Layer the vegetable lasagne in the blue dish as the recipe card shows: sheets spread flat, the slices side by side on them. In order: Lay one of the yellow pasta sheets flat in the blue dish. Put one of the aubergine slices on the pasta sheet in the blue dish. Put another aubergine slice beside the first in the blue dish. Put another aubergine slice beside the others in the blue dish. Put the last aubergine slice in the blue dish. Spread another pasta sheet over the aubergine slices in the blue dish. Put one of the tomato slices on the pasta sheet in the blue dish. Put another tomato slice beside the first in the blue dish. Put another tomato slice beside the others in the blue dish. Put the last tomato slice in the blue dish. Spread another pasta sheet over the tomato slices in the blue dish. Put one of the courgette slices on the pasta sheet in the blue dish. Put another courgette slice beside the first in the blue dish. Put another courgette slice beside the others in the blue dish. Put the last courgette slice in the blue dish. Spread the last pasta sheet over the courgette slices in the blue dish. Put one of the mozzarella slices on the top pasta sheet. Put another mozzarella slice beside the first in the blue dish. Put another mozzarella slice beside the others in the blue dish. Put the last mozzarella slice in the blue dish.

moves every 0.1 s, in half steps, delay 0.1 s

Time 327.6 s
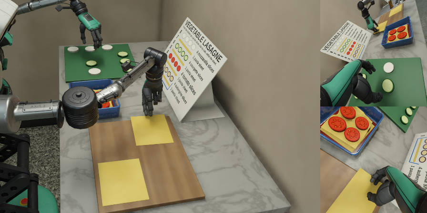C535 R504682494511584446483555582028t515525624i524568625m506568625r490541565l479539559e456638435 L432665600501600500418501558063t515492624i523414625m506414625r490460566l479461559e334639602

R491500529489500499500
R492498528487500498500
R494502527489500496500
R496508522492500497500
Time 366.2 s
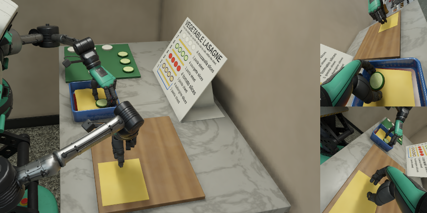C535 R484678427504599483478517596027t515525625i524568625m506568625r490541566l479539560e425641365 L458684512501600500420501560060t515491624i524415625m506415625r490459564l479461558e387655591

hold
Lr500501501l500500501
L498498501
L498496501
L498494501
L500494500
L500496500
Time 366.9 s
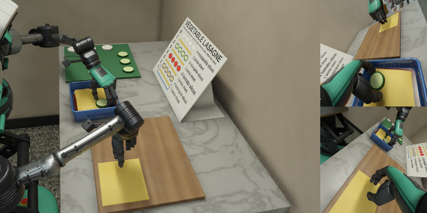C535 R484678427504599483478517596027t515525625i524568625m506568625r490541566l479539560e425641365 L458683512501600500420501560061t515492624i524415625m506415625r490460566l478461560e387655592

hold
hold
L500488500t500501500i500499500m500499500
L500476500
L501458502
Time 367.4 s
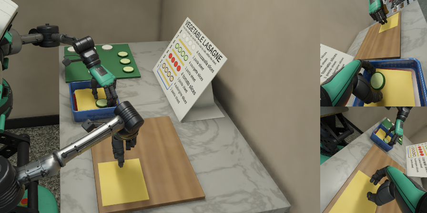C535 R484678427504599483478517596027t515525625i524568625m506568625r490541566l479539560e425641365 L458682512501600500420501560062t515492624i524415625m506415625r490460566l478461560e388654591

L502446506
L504436523
L507438544
L515460569500498500500
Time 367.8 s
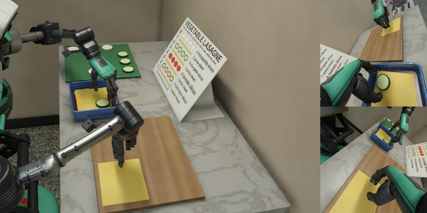C535 R484678427504599483478517596027t515525625i524568625m506568625r490541566l479539560e425641365 L459672514501600500420501560063t515492624i524414625m506414625r490460566l478461560e389651591

L521486585498496501500
L521502591
L518504591501496502500
L520504589e466494516
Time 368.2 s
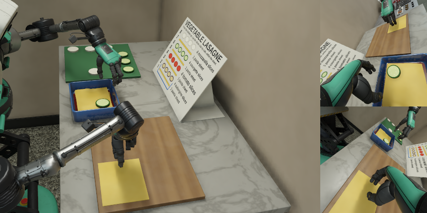C535 R484678427504599483478517596027t515525625i524568625m506568625r490541566l479539560e425641365 L462668529500600499419501559063t515492624i524414625m506414625r490460566l478461560e383649595

L524504591500496500500
L524506591
L522508592500498500500
L522504595
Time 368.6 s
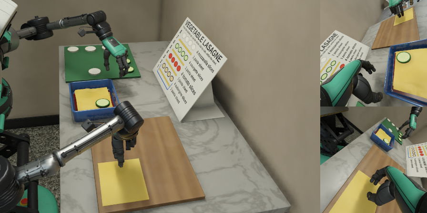C535 R484678427504599483478517596027t515525625i524568625m506568625r490541566l479539560e424640365 L467669547500600499418501557063t515492624i524414625m506414625r490460566l478461560e377649598

L522500595500496500500
L519498595
L518498593502496499500
L519502595503496500500
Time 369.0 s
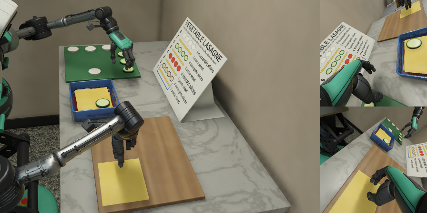C535 R484678427504599483478517596027t515525625i524568625m506568625r490541566l479539560e424640365 L471669567500600499417501555063t515492624i524414625m506414625r490460566l478461560e375649598

L521508591
L519526579500498500500e510498496
L516546561e504506499
L508560536
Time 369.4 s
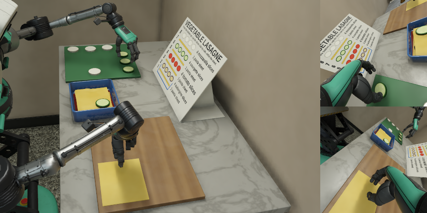C535 R484678427504599483478517596027t515525625i524568625m506568625r490541566l479539560e424640365 L475671585500600499416500554063t515492624i524414625m506414625r490460566l478461560e377649598

L502562514
L500548503
L500532500
L500516500
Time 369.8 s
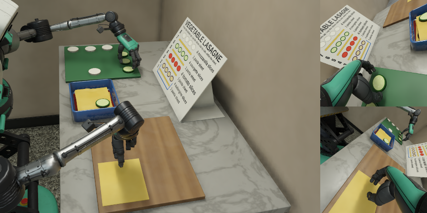C535 R484678427504599483478517596027t515525625i524568625m506568625r490541566l479539560e425641365 L476684590500600499416500554063t515492624i524414625m506414625r490460566l478461560e376652598

hold
hold
hold
L500500500
L500504500
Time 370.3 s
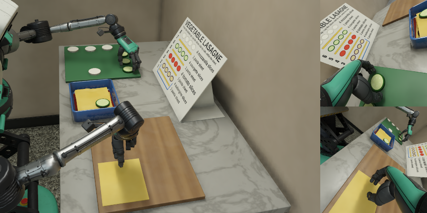C535 R484678427504599483478517596027t515525625i524568625m506568625r490541566l479539560e425641365 L476685590500600500416500554063t515492624i524414625m506414625r490460566l478461560e376653598

L500508500
L499510498
L497508500
L497506500
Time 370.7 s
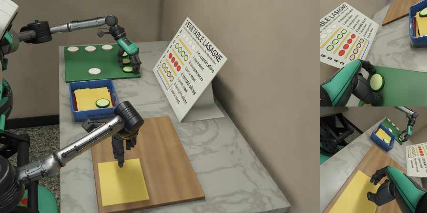C535 R484678427504599483478517596027t515525625i524568625m506568625r490541566l479539560e425641365 L476687590500600500416500554063t515492624i524414625m506414625r490460566l478461560e376653598

L500506500
L502506499
hold
L499504498
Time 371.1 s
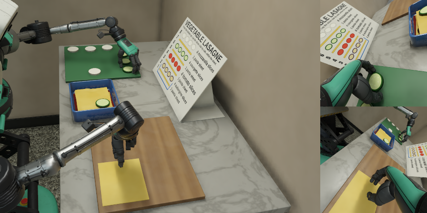C535 R484678427504599483478517596027t515525625i524568625m506568625r490541566l479539560e425641365 L476688589500600500416500554063t515493624i524414625m506414625r490460566l478461560e376654598

L500500500
hold
hold
Lm500500501
Lt501499500
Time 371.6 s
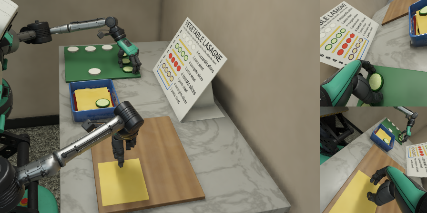C535 R484678427504599483478517596027t515525625i524568625m506568625r490541566l479539560e425641365 L476688589500600500416501554063t515492624i524414625m506414625r490460566l478461560e376654598

hold
L499500498t500495500i500505500m500504500
Lt500494500i500506500m500505500
Li500506500m500505500
Lt500495500i500505500m500505500
Lt500496500i500505500m500505500
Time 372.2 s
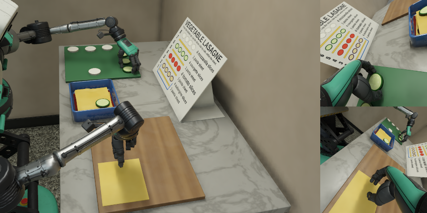C535 R484678427504599483478517596027t515525625i524568625m506568625r490541566l479539560e425641365 L476688589500600500416501554053t515487624i524420625m506418625r490460566l478461560e375654598

Lt500501500i500505500m500505500
Lt500497500i499501500m500501500
Lt500494500r500500498l501499498
Lr500500497
Lt500493500i500502500m500502500l501500497
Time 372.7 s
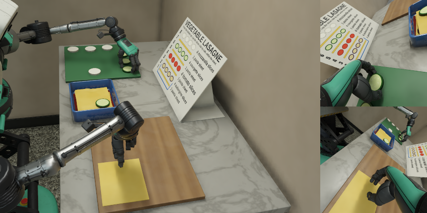C535 R484678427504599483478517596027t515525625i524568625m506568625r490541566l479539560e425641365 L476688589500600500416500554049t515487624i524423625m506421625r490460565l479461559e375654598

Lt500495500i500503500r500500497l500500497
Lm500503499
L500492500t500495499r500499498l500499498
L500480500
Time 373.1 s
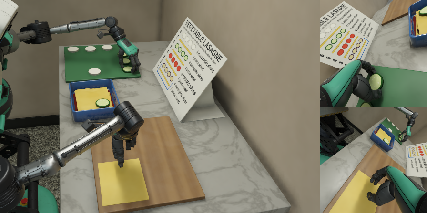C535 R484678427504599483478517596027t515525625i524568625m506568625r490541566l479539560e425641365 L476688589500600500416500554048t515485625i524423625m506421626r490460562l479461556e376654598

L502460499
L502446496
L499428493
L492420488
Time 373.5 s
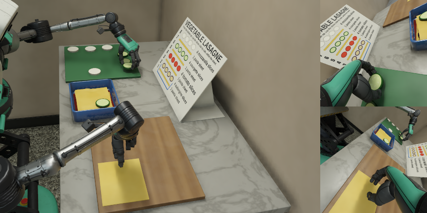C535 R484678427504599483478517596027t515525625i524568625m506568625r490541566l479539560e425641365 L477681589500600500416501554048t515485624i524423625m506421625r491459561l479460555e377652598

L480428467
L465450445
L455476428
L450492422500498500500e459496514
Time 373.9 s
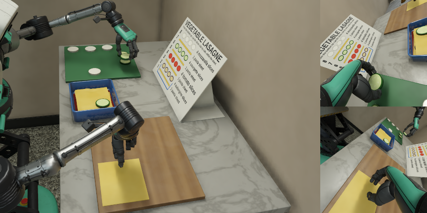C535 R484678427504599483478517596027t515525625i524568625m506568625r490541566l479539560e425641365 L473668583501600500416501554048t515485624i524423625m506421625r491459561l479460555e376648599

L450500419e461496513
L450500422e467496511
L452504420e473498508
L452504417
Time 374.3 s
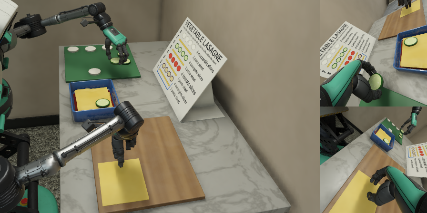C535 R484678427504599483478517596027t515525625i524568625m506568625r490541566l479539560e425641365 L462667565501600500415501553048t515485624i524423625m506421625r491459561l479460555e366648602

L452502415
L450498419
L450496422
L451498423
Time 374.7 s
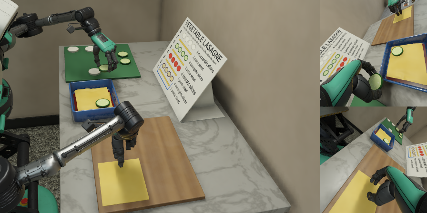C535 R484678427504599483478517596027t515525625i524568625m506568625r490541566l479539560e425641365 L453667550501600500415501553048t515485624i524423625m506421625r491459561l479460555e364647602

L453502422
L454504420
L458518425
L465538435
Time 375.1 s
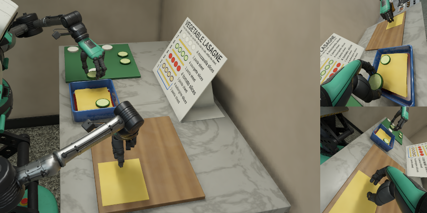C535 R484678427504599483478517596027t515525625i524568625m506568625r490541566l479539560e425641365 L444668535501600500415501553048t515485624i524423625m506421625r491459561l479460555e364647602

L474554459
L486558483
L493550498e484508503
L498538501e489504502
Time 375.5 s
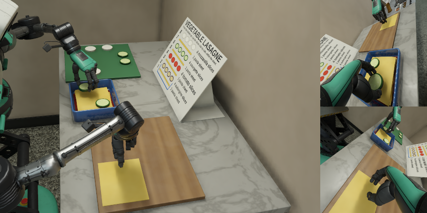C535 R484678427504599483478517596027t515525625i524568625m506568625r490541566l479539560e425641365 L439677525501600500415500553048t515485624i524423625m506421625r491459561l479460555e365650602

L501520502
L500508500
hold
hold
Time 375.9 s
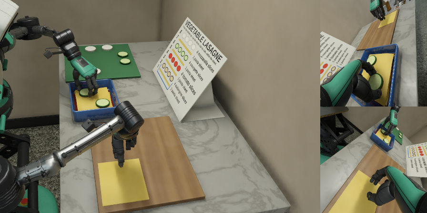C535 R484678427504599483478517596027t515525625i524568625m506568625r490541566l479539560e425641365 L438682526500600500415500553048t515485624i524423625m506421625r491459561l479460555e363651602

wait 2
L500502500
L499504498
L499506498
L500506500
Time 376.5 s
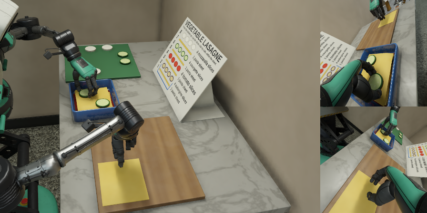C535 R484678427504599483478517596027t515525625i524568625m506568625r490541566l479539560e425641365 L438683525501600500415501553048t515485624i524423625m506421625r491459561l479460555e363651602

L502506499
L502506499
L500500500
hold
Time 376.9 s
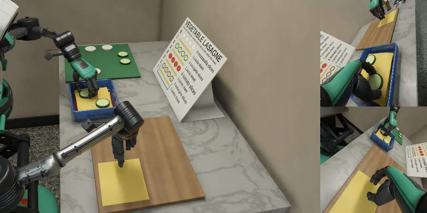C535 R484678427504599483478517596027t515525625i524568625m506568625r490541566l479539560e425641365 L439684525501600500415501553048t515485624i524423625m506421625r491459561l479460555e363652602

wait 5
Li500503500m500503500r499500499
Lt501497500i500501500m500502500r499500500
L499500498t500501500i500497500m500498500r500500502l500500502
Lt500505500i500494500m500495500r500502503l500501504
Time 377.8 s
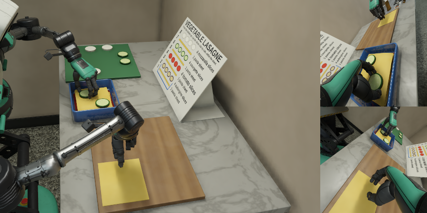C535 R484678427504599483478517596027t515525625i524568625m506568625r490541566l479539560e425641365 L439684525501600500415501553048t515485624i524423626m506421625r490459560l479460555e363652602

Lt500506500i500494500m500495500r500502504l500501504
Lt500505500r500501503
Li500498500
Lr500499501
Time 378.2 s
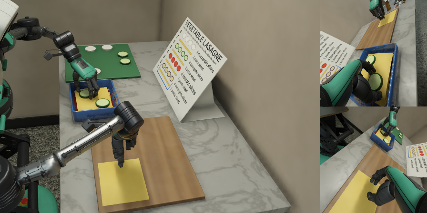C535 R484678427504599483478517596027t515525625i524568625m506568625r490541566l479539560e425641365 L438684525501600500415501553059t515491624i524416626m506416625r490461565l478461559e363652602

Lr500499501
L500498500
hold
L500494500
L499492498
L499492498
hold
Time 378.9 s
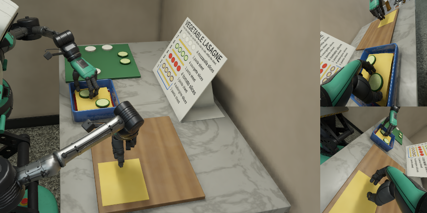C535 R484678427504599483478517596027t515525625i524568625m506568625r490541566l479539560e425641365 L438683525501600500415501553060t515491624i524416626m506415625r490460566l478461559e363652602

hold
hold
L500488500t500501500i500498500m500499500
L501474502
L500456500i500499500m500499500
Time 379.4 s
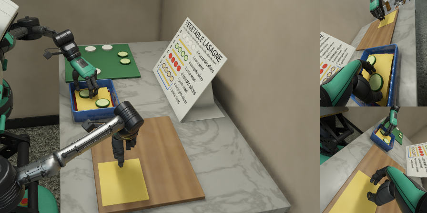C535 R484678427504599483478517596027t515525625i524568625m506568625r490541566l479539560e425641365 L438682525501600500415501553061t515491624i524415626m506415625r490460566l478461559e364651602

L501444502
L509438519501498502500
L517442544
L524462570500498500500
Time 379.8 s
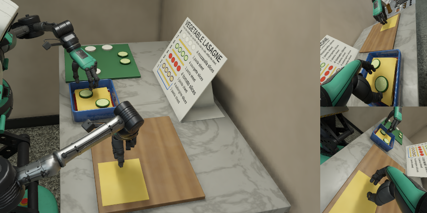C535 R484678427504599483478517596027t515525625i524568625m506568625r490541566l479539560e425641365 L440670527500600500415500552062t515492624i524414626m506414625r490460566l478461559e366648602

L528486584500498500500
L532500591500496500500
L535502592
L535500592500498500500
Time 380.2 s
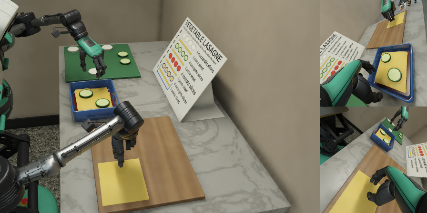C535 R484678427504599483478517596027t515525625i524568625m506568625r490541566l479539560e425641365 L445667542500600500414500551062t515492624i524414626m506414625r490460566l478461559e361647603

L535500589500498500500
L535502586500496500500
L537504585e503496500
L537504588502498499500
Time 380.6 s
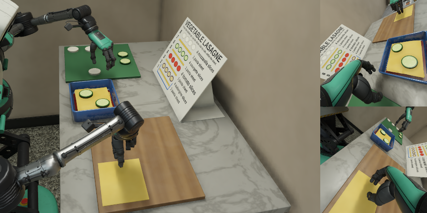C535 R484678427504599483478517596027t515525625i524568625m506568625r490541566l479539560e425641365 L453668562500600499413500549062t515492624i524414626m506414625r490460566l478461559e359647603

L535502592502496499500
L534502590
L537504588
L538504586502498499500
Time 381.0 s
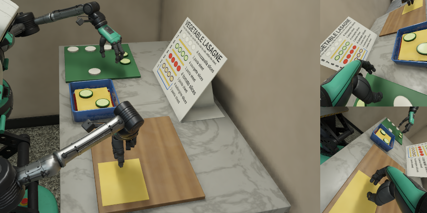C535 R484678427504599483478517596027t515525625i524568625m506568625r490541566l479539560e425641365 L459668578500600499412500548062t515492624i524414626m506414625r490460566l478461559e361647603

L535502586
L533502586502496499500
L531508584
L528528574501496502500
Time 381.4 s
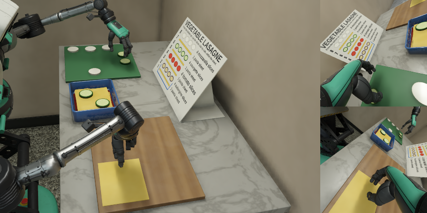C535 R484678427504599483478517596027t515525625i524568625m506568625r490541566l479539560e425641365 L467669598500600499411500546062t515492624i524414626m506414625r490460566l478461559e370648601

L521548561
L513562539
L506560519
L501548507e489510502
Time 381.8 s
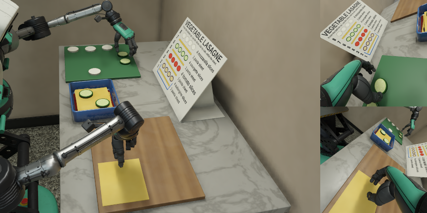C535 R484678427504599483478517596027t515525625i524568625m506568625r490541566l479539560e425641365 L471679608499600499411499545062t515492624i524414626m506414625r490460566l478461559e373651599

L498534501e489504502
hold
L500504497
hold
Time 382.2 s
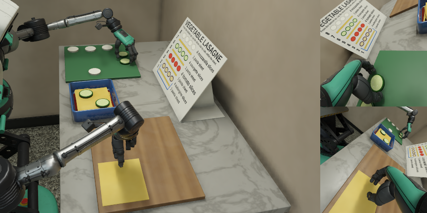C535 R484678427504599483478517596027t515525625i524568625m506568625r490541566l479539560e425641365 L471685609500600500411500545062t515492624i524414626m506414625r490460566l478461559e372651599

hold
hold
L500502503
L500506503
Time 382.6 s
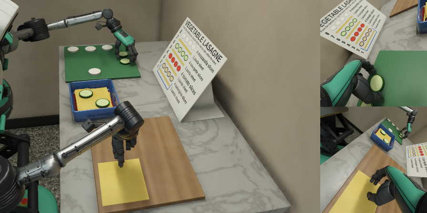C535 R484678427504599483478517596027t515525625i524568625m506568625r490541566l479539560e425641365 L471685609499600500411500545062t515492624i524414626m506414625r490460566l478461559e372651599

L501508502
L503508500
L501508502
L498508501
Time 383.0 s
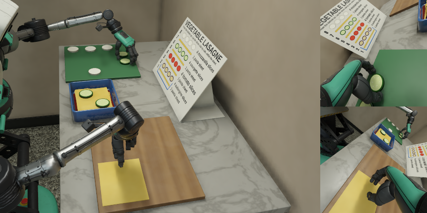C535 R484678427504599483478517596027t515525625i524568625m506568625r490541566l479539560e425641365 L471687609500600500411500545062t515492624i524414626m506414625r490460566l478461559e373652599

L497506500
L497504500
L498504501
L500500500
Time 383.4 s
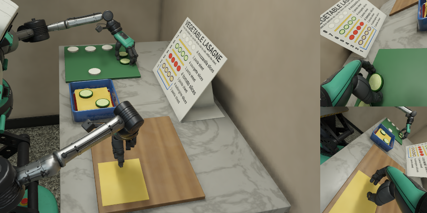C535 R484678427504599483478517596027t515525625i524568625m506568625r490541566l479539560e425641365 L471688609500600500411500545062t515492624i524414626m506414625r490460566l478461559e372652599

L500498500500500500500
hold
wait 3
Lt500496500i500503500m500503500
Lt500494500i500504500m500505500
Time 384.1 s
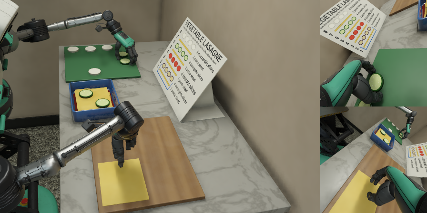C535 R484678427504599483478517596027t515525625i524568625m506568625r490541566l479539560e425641365 L471688609500600500411500545062t515492624i524414626m506414625r490460566l478461559e372652599

Li500504500m500505500
Lt500495500i500505500m500505500
Lt500496500i500505500m500505500
Lt500501500i500505500m500501500
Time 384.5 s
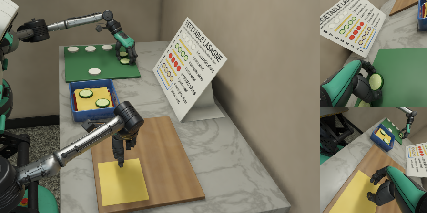C535 R484678427504599483478517596027t515525625i524568625m506568625r490541566l479539560e425641365 L471688609500600500411500545051t515486624i524420626m506420625r490460566l478461559e372652599

Li500505500m500499500
Lt500498500i500501500m500501500
Lt501493500i499501500m500503500r500500498l501500499
Lt501492500r500500497l501500497
Li500502499m500503499r500500497
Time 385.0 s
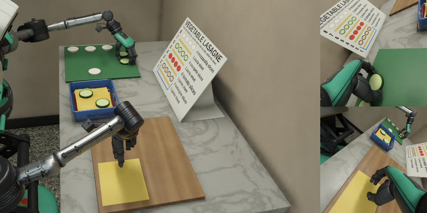C535 R484678427504599483478517596027t515525625i524568625m506568625r490541566l479539560e425641365 L471688609500600500411500545049t515486624i524422626m506421626r490460565l479461559e372652599

Li500503499r500500497l500500498
L497494500t500495499l500499498
L497484500r500499498
L498466501
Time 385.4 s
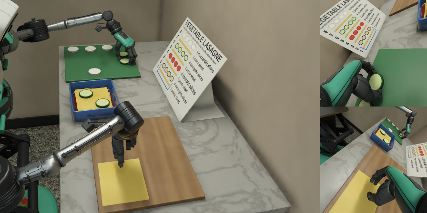C535 R484678427504599483478517596027t515525625i524568625m506568625r490541566l479539560e425641365 L471687609500600500411500545048t515485624i524423625m506422625r490460561l479460555e372652599

L498448501
L499430496
L498420489
L494428466500502500500
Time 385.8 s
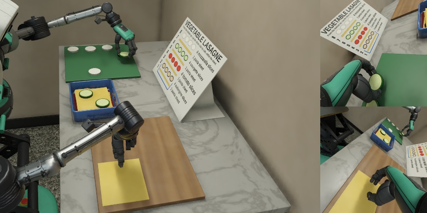C535 R484678427504599483478517596027t515525625i524568625m506568625r490541566l479539560e425641365 L471676609500600500411500545048t515485624i524423625m506422625r490459561l479460555e373650599

L487452440500504500500
L484476421500506500500
L482488415500506500500
L480494411500506500500e475498508
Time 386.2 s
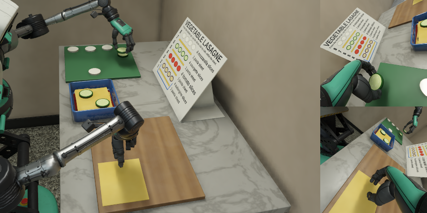C535 R484678427504599483478517596027t515525625i524568625m506568625r490541566l479539560e425641365 L468668597500600501412500548048t515485624i524423625m506422625r490459561l479460555e371647600

L479498406497506500500e477498507
L479500406497506500500
L480498411498506501500
L480498414500506500500
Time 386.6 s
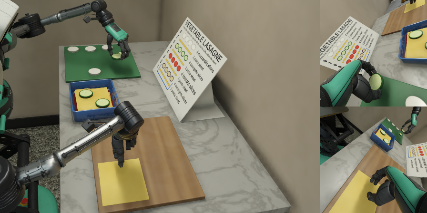C535 R484678427504599483478517596027t515525625i524568625m506568625r490541566l479539560e425641365 L464667576500600500414500552048t515485624i524423625m506422625r490459561l479460555e367648602

L480498411500506500500
L481500408499506498500
L479500406498506501500
L478500405498506501500
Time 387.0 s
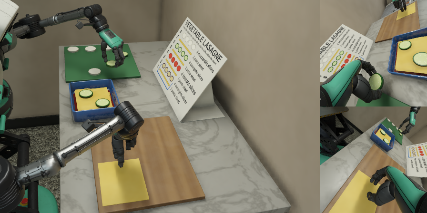C535 R484678427504599483478517596027t515525625i524568625m506568625r490541566l479539560e425641365 L460667558501600500416500555048t515485624i524423625m506422625r490459561l479460555e368649601

L478500405500506500500e517498495
L478500408499506498500e520496493
L479500412499506498500
L478516421
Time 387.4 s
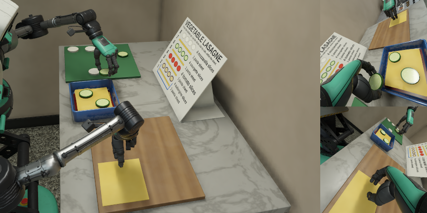C535 R484678427504599483478517596027t515525625i524568625m506568625r490541566l479539560e425641365 L456667539501600500419501558048t515485624i524423625m506422625r490459561l479460555e372648600

L482540434498504501500
L486556454498504501500
L492560475t499495500r500499499l500500499
L496552490
